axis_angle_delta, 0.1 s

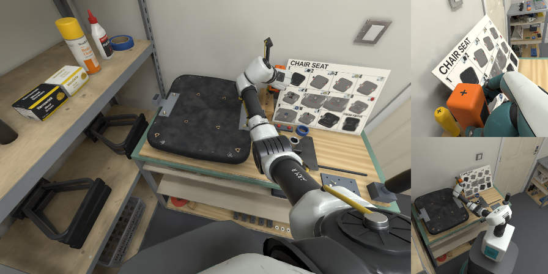R 612 -569 233, 63 -40 -67, -53 -85 1, 36, tips 14 19 124, 23 70 126, 5 70 125, -10 43 56, -22 42 51. Base. Head -20 50. Camera 74 -31 677, 59 -22 -78, -34 -94 0

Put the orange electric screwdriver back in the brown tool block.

position: 0.0 0.0 0.0; gripper: 2.1; thumb: 0.3 3.4 -1.1; index: -0.2 -1.8 -0.5; middle: 0.0 -1.8 -0.8; ring: -0.1 0.0 0.1; little: 0.1 0.0 0.0
base: 0.0 0.0 0.0
